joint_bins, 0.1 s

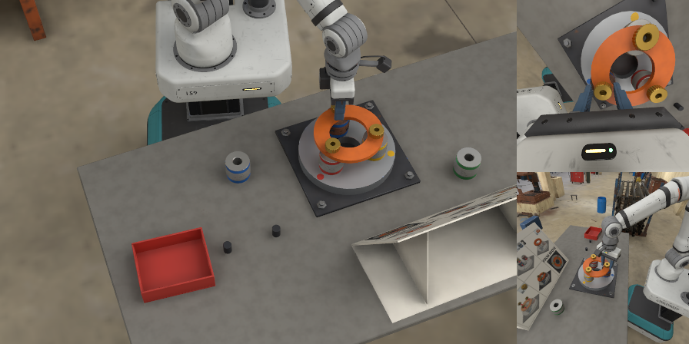R joints -40 12 107 0 61 132, 418 295 107, 0 0 -100, 100 -5 0, 39. Torso joints 354. Camera 1563 77 1559, -56 2 -83, 7 100 -2

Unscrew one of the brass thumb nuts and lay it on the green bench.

128 128 128 128 128 128 0 128
